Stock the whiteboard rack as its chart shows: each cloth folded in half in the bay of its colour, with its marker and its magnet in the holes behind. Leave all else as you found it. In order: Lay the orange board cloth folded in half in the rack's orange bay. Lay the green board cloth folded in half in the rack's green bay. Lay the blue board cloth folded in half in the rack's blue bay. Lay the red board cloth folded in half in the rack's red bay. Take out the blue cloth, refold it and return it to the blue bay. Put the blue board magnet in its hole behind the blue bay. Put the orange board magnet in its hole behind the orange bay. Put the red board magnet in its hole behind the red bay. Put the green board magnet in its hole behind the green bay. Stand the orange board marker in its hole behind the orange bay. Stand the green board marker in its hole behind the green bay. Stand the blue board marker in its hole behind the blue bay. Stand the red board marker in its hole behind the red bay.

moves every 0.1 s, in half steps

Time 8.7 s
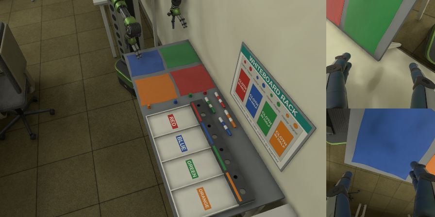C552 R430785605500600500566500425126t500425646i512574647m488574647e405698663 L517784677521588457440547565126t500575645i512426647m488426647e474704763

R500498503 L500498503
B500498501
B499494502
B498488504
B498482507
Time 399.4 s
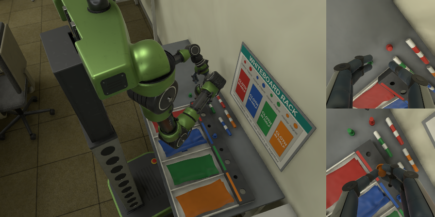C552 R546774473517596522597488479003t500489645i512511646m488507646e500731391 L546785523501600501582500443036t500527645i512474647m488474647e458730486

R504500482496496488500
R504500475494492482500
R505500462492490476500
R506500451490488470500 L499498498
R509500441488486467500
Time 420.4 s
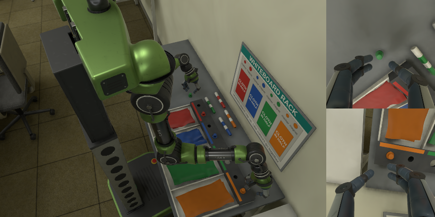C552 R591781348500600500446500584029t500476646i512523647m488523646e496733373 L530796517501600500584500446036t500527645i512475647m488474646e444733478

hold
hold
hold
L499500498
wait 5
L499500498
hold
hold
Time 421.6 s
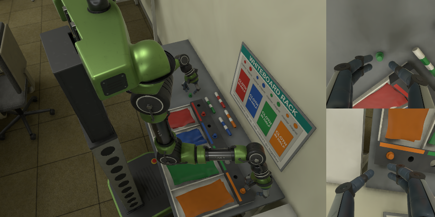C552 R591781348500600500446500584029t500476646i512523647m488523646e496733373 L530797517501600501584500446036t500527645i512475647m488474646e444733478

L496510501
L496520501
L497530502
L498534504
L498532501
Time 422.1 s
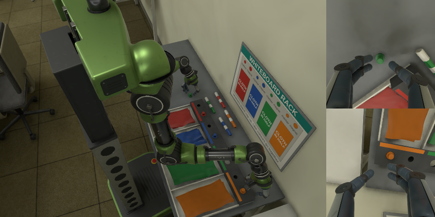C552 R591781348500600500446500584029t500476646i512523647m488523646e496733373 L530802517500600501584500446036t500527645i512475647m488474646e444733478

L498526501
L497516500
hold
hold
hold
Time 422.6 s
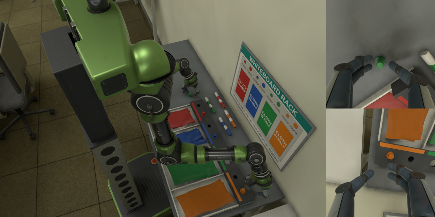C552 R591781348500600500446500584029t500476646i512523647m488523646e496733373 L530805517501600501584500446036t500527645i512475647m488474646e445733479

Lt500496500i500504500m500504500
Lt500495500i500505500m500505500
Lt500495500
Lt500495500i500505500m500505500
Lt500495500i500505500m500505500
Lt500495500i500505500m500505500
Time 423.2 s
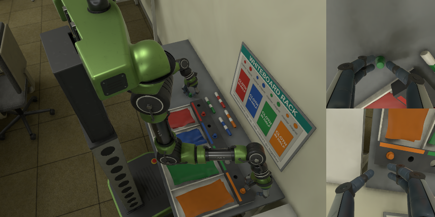C552 R591781348500600500446500584029t500476646i512523647m488523646e496733373 L530805517501600501584500446022t500520645i512481647m488481647e445733479

Lt500495500i500505500m500505500
Lt500495500i500505500m500505500
Lt500495500i500505500m500505500
Lt500495500i500505500m500505500
Lt500495500i500505500m500505500
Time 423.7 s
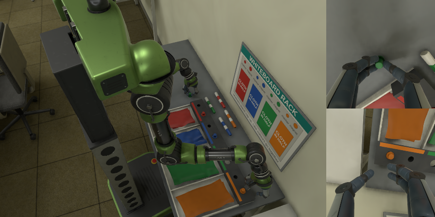C552 R591781348500600500446500584029t500476646i512523647m488523646e496733373 L530805517501600501584500446009t500513645i512487647m488487647e445733479

Lt500501500i500502500m500502500
Lt500496498i500503499m500502499
Lt500492496i500505497m500505497
Lt500489495i500507497m500507497
hold
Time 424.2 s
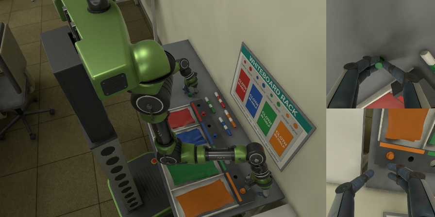C552 R591781348500600500446500584029t500476646i512523647m488523646e496733373 L530805517501600501584500446005t500511645i512489646m488489646e445733479

hold
L499488498t500492497i500507497
L500476497
L502456496
L501440492
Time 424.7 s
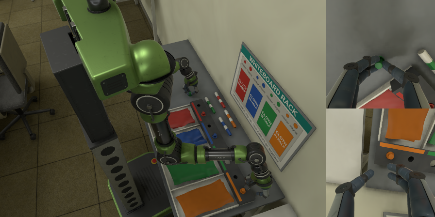C552 R591781348500600500446500584029t500476646i512523647m488523646e496733373 L530802517501600501584500446004t500511644i512490646m488489646e444733478

L504432482500502500500
L509432469500504500500
L518438440500508500500
L525444412500510500500
L532454388500514500500
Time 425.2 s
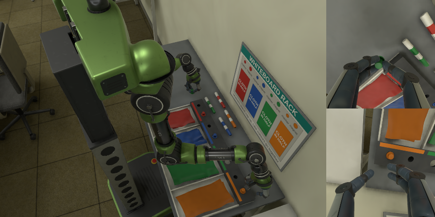C552 R591781348500600500446500584029t500476646i512523647m488523646e496733373 L532790510501600501582500443004t500511644i512490646m488489646e443733476

L535462375500516500500
L535476375500516500500
L536486380497514500500
L536494382497514500500
L533496379497514500500
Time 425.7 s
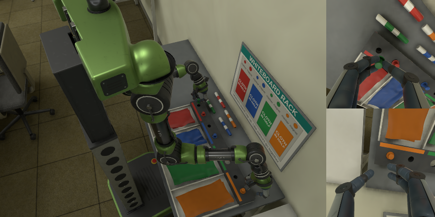C552 R591781348500600500446500584029t500476646i512523647m488523646e496733373 L541784483500600501575501434004t500510644i512490646m488489646e444733474

L533498379499514498500
L536500380499514498500
L539500380499514498500
L539500380500514500500
L539500380500514500500
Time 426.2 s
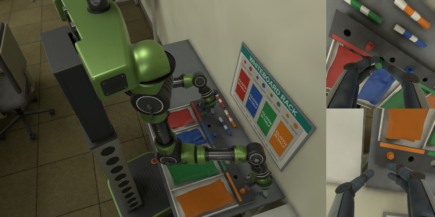C552 R591781348500600500446500584029t500476646i512523647m488523646e496733373 L549784458501600502568501427004t500510644i512490646m488489646e451732471

L536498380499514498500
L536498380497514500500
L534498381497514500500
L537500384499514498500
L536500387499512498500
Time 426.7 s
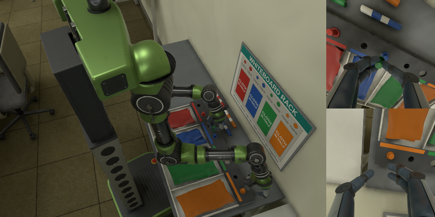C552 R591781348500600500446500584029t500476646i512523647m488523646e496733373 L558785433500600501560501420004t500510644i512490646m488489646e463729465

L535502388499512498500
L533504389499512498500
L530506392499512498500
L530506394499510498500
L527506401497510500500
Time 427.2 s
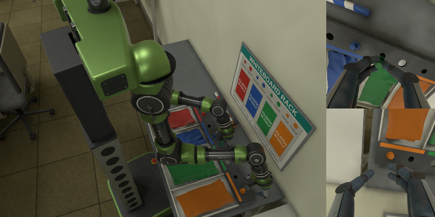C552 R591781348500600500446500584029t500476646i512523647m488523646e496733373 L565786412501600501554501416004t500510644i512490646m488489646e476723455

L526506410497508500500t500493498m500507497
L522506425500508500500
L517504438500506500500
L511504455499504498500
L505502469
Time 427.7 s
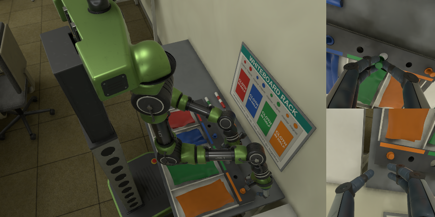C552 R591781348500600500446500584029t500476646i512523647m488523646e496733373 L570788394500600501549501413004t500511645i512490646m488489646e486714446

L501500484499502498500
hold
hold
hold
L497508500
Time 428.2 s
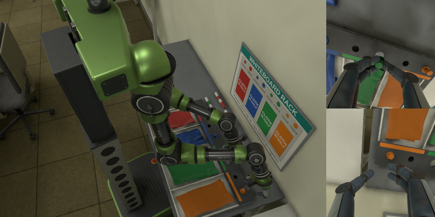C552 R591781348500600500446500584029t500476646i512523647m488523646e496733373 L571788392501600501548500413004t500511645i512490646m488489646e487713445

L496518501
L494528502
L494530502
L496526501
L496518501
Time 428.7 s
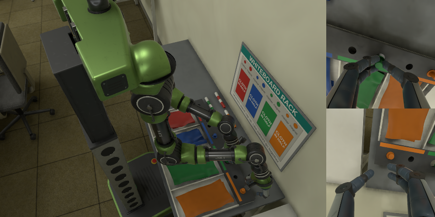C552 R591781348500600500446500584029t500476646i512523647m488523646e496733373 L571794392501600501548500412004t500511645i512490646m488489646e488712444

L496510501
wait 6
L497498502
hold
hold
hold
L500498500
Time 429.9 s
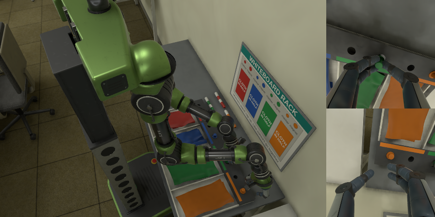C552 R591781348500600500446500584029t500476646i512523647m488523646e496733373 L570795392501600501548500412004t500511645i512490646m488489646e488712444

L502500499
L502504499
L500508500
L497510502
L497508502
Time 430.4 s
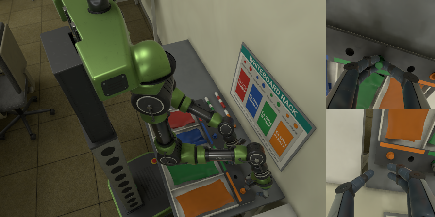C552 R591781348500600500446500584029t500476646i512523647m488523646e496733373 L571796392501600501548500412004t500511645i512490646m488489646e489711444

L498504501
L498502501
hold
hold
hold
Lt500496499i500504499m500503499
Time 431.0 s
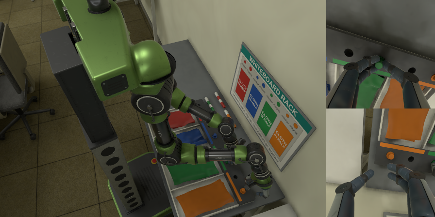C552 R591781348500600500446500584029t500476646i512523647m488523646e496733373 L571797392501600501548500413004t500511645i512490646m488489646e490710444

Lt500499500i500501500m500501500
Lt500501500i500498500m500498500
Lt500503500i500497500m500497500
Lt500504500i500496500m500496500
Lt500509500i500492500m500492500
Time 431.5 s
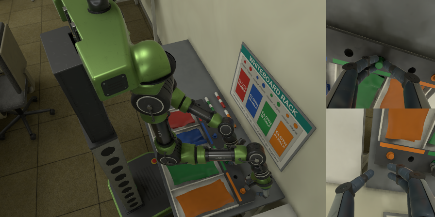C552 R591781348500600500446500584029t500476646i512523647m488523646e496733373 L571797392501600501548500412010t500514646i512487647m488486646e490710444

Lt500513500i500487500m500487500
Li500489500m500490500
Li500493500
hold
Lm500499500
hold
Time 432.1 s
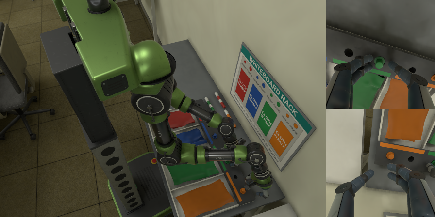C552 R591781348500600500446500584029t500476646i512523647m488523646e496733373 L571797392501600501548500412035t500527646i512474647m488475646e490710444

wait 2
Rt500502499i500499500m500499500 L497490500
Rt500505498i500497499m500497499 L498480501
Rt500501500i500499500m500499500 L497468502
Rt500504499i500497499m500497499 L495458506
Rt500506498i500495499m500495499 L492456513
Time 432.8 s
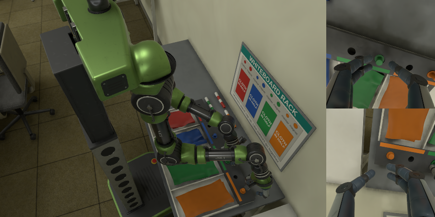C552 R591781348500600500446500584025t500479645i512521646m488521646e496733373 L571793392501600501548500412036t500527646i512474647m488475646e488712445

Rt500500501i500498501m500498501 L489458523500498500500
R498498507499498498500t500500501i500499500m500499500 L481462546500496500500
R498498514499496498500t500497502i500502501m500502501 L470466571500492500500
R497496527499490498500i500501500m500501500 L461470595501490502500
R498494538499486498500 L455472612501488502500
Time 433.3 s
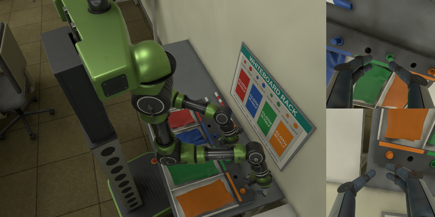C552 R591781350501600499445501583022t500480646i512519646m488519646e495733373 L567785403501600500551500414036t500527646i512474647m488475646e479720452

R496494552496482498500 L454476617500486500500
R497494564496478498500 L454480617500486500500
R497494574496474495500 L456484609500486500500
R496494580496472495500 L457488603501486502500
R494496584496470495500 L458492602501486502500
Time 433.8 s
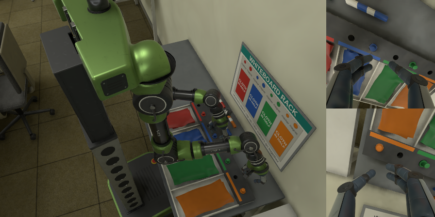C552 R591781363503600497432504573022t500480646i512520646m488520646e491733374 L558781426501600500560499420036t500527646i512474647m488475646e464729463

R494496586496470495500 L458494602501484502500
R492498587496468495500 L459496604501482502500
R493498589496468495500 L458496605502482499500
R495496588498468494500 L455494605502482499500
R495496588498468494500 L452492604500482500500
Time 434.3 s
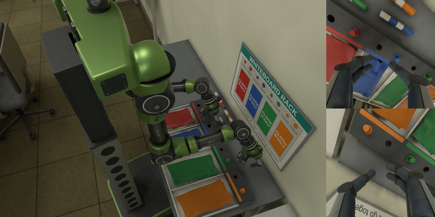C552 R590780381507600495418509556022t500480646i512520646m488520646e487734374 L549780448501600500569499428036t500527646i512474647m488475646e451732470

R493498589498466494500 L455492605501482502500
R493500592498466494500 L459492607501480502500
R493502592498464494500 L459494607501480502500
R493504592497462492500 L458494605502480499500
R491508593499462491500 L457496603503480500500
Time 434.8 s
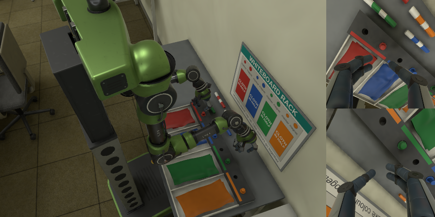C552 R589780398512599495408513536022t500480646i512520646m488520646e486734374 L542779468501600500578500437036t500527646i512474647m488475646e441733472

R488512595500460490500 L457496603503482500500
R488514595500460490500 L458496605501482502500
R489516597500460490500 L458496605500482500500
R491516596500462490500 L458496602500482500500
R489518594501464492500 L460496601503482500500
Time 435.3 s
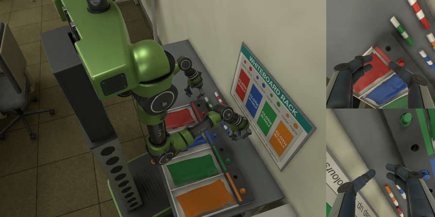C552 R587784420521598498402521506022t500480646i512520646m488520646e486734374 L532778491501600500586499449036t500527646i512474647m488475646e436734472

R489518590501466492500 L459496599501484502500
R489518587501468494500 L460496601501484502500
R490518589502470496500 L458496602501484502500
R490520591502472496500 L459496604503482500500
R488522593502474496500 L458496605502484499500
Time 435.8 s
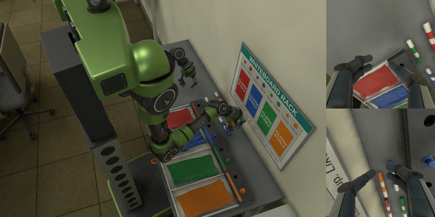C552 R586788439525597504405525484022t500480646i512520646m488520646e490733377 L524778513500600501592500460036t500527646i512474647m488475646e436734473

R487522591500476497500 L457494603502484499500
R490524579502480499500 L455494602501484502500
R498526561502486499500 L456494596501484502500
R504530539 L459492589501484502500
R508532524 L464492580501486502500
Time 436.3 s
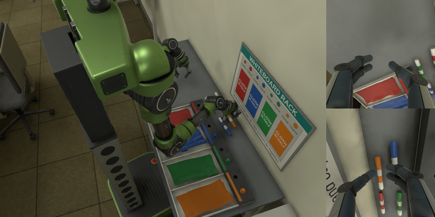C552 R585793455525596507408526472022t500480646i512520646m488520646e495733383 L515777534500600500596500471036t500527646i512474647m488475646e439733477

R507532510 L469492570503488500500
R508530504 L475496558501492502500
R507522502 L483496542500494500500
R504516502 L488496528500496500500
R503508500
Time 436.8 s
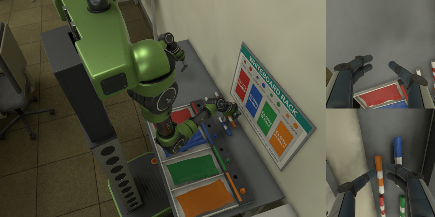C552 R586799456525596507408526471022t500480646i512520646m488520646e497732386 L510776545500600500597500477036t500527646i512474647m488475646e442733481

R502502499500498500500 L496498505
hold
hold
hold
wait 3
L499498496
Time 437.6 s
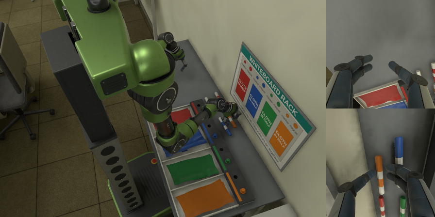C552 R586800457525596508408526471022t500480646i512520646m488520646e497732386 L510776546500600501597500477036t500527646i512474647m488475646e442733481

hold
hold
hold
hold
R503506498
R508512497
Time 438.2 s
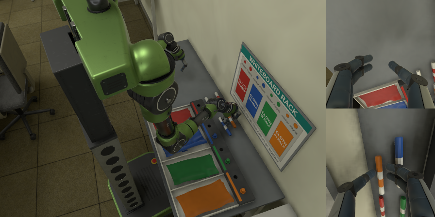C552 R587800456525597508408526471022t500480646i512520646m488520646e498732386 L510776546500600501597500477036t500527646i512474647m488475646e442733481

R513518498
R514522499
R513526501
R508526501
R506520501
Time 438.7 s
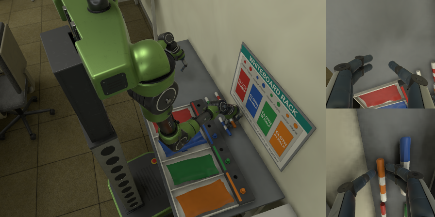C552 R589805457525597507408526470022t500480646i512520646m488520646e500731388 L510776546500600501597500477036t500527646i512474647m488475646e442733481

R503512500
R500506497
hold
hold
R499500498
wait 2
R499500498t500506500i500496500m500496500
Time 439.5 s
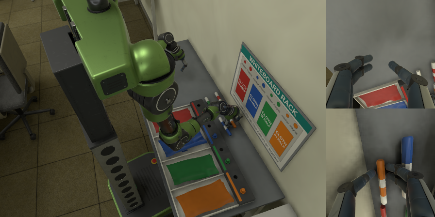C552 R590807457525597508408526471022t500480646i512520646m488520646e501731389 L510776546500600501597500477036t500527646i512474647m488475646e442733481

hold
R499502498i500496500m500496500
R499500498500502500500t500506500i500495500m500495500
Rt500502499i500499500m500499500
Rt500506498i500497499m500497499
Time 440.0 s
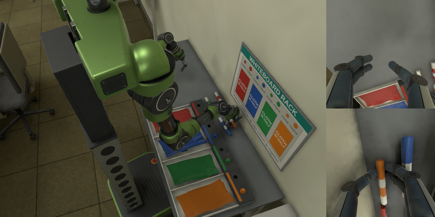C552 R590807457525596507408526471014t500485646i512516647m488516647e501731389 L510776546500600501597500477036t500527646i512474647m488475646e442733481

Rt500510495i500494497m500494497
Rt500511495i500492497m500492497
hold
Rt500510496i500491497m500491497
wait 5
R500500497
hold
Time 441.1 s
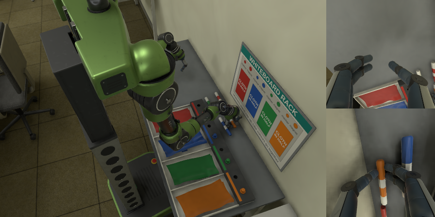C552 R590807457525597507408526471012t500487645i512516646m488516646e501731389 L510776546500600501597500477036t500527646i512474647m488475646e442733481

hold
R498496497
R496492498
R493486498
R490480497
R490480497
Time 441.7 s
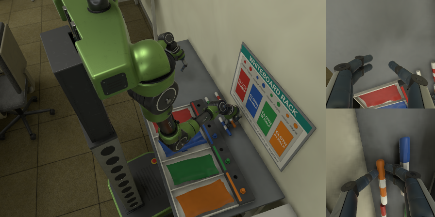C552 R589805456525597507408526471012t500487645i512516646m488516646e500731388 L510776546500600501597500477036t500527646i512474647m488475646e442733481

R493482498
hold
hold
hold
hold
R496494498
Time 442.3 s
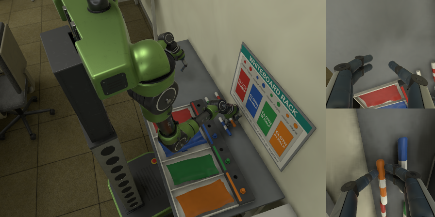C552 R588803456525597507408526471012t500487645i512516646m488516646e499732388 L510776546500600501597500477036t500527646i512474647m488475646e442733481

R492488496499500498500
R488476494496498498500
R483468490492498496500
R481458487488498494500
R479452481485498493500
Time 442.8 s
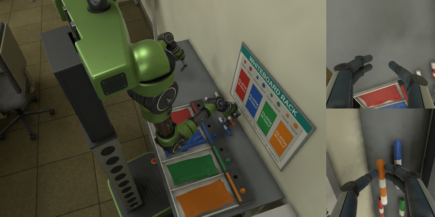C552 R586799455527596504409527469012t500487645i512516646m488516646e497732386 L510776546500600501597500477036t500527646i512474647m488475646e442733481

R478448476482498493500
R477448472480498493500
R480448470479498491500
R480450465479498491500
R481450464477498489500
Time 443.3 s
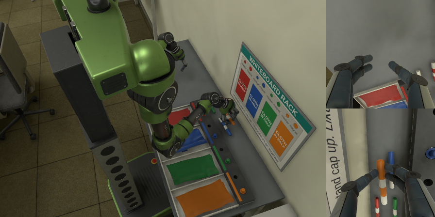C552 R582787449534594490411528464012t500487645i512516646m488516646e493733382 L510776546500600501597500477036t500527646i512474647m488475646e442733481

R480452463476498490500
R481454457475496489500
R485454452472496488500
R489454441469496488500
R491454433467496485500
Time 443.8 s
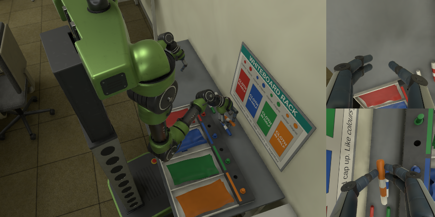C552 R579778440541588475414527457012t500487645i512516646m488516646e489734377 L510776546500600501597500477036t500527646i512474647m488475646e442733481

R493454423464496484500
R496454416463496483500
R498454412461496484500
R497456411460496482500
R496462409460496482500
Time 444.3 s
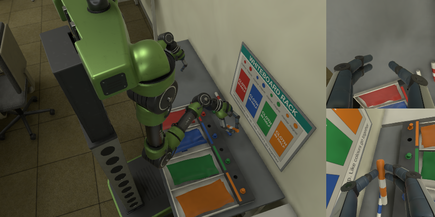C552 R579768421553571453419524446012t500487645i512516646m488516646e483733370 L510776546500600501597500477036t500527646i512474647m488475646e442733481

R496468409460496482500
R496478414461496484500
R494486418463496483500t500509497
R492494421463496483500
R492498424464496484500
